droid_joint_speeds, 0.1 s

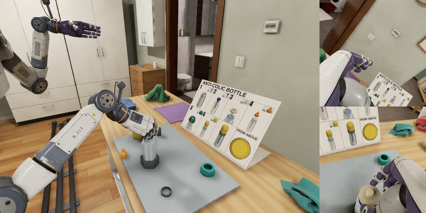R joints 9 16 -23 114 -6 -78 77, 550 -154 166, 31 37 -88, 76 -64 0, 23, tips 15 19 124, 15 71 125, 7 45 64, -10 42 57, -21 41 52. L joints 11 39 33 144 64 -76 90, 447 274 544, 53 -82 -22, -84 -54 0, 96, tips 15 12 123, 21 -106 124, 4 -106 125, -13 -107 122, -28 -104 102. Torso joints 850. Base. Camera 341 -683 525, 41 82 -40, 89 -46 -3

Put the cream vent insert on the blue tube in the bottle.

[-0.01, -0.01, -0.01, -0.03, -0.02, 0.03, 0.01, 0.92, 0.000, 0.000, 0.000, 0.000, 0.000, 0.000, 0.000, 0.000, 0.000, 0.000, 0.000, 0.000, 0.000, 0.000, 0.000, 0.00, 0.00, 0.00, 0.00, 0.00, 0.00, 0.00, 0.00, 0.000, 0.000, 0.000, 0.000, 0.000, 0.000, 0.000, 0.000, 0.000, 0.000, 0.000, 0.000, 0.000, 0.000, 0.000, 0.000, 0.000, 0.000, 0.00]
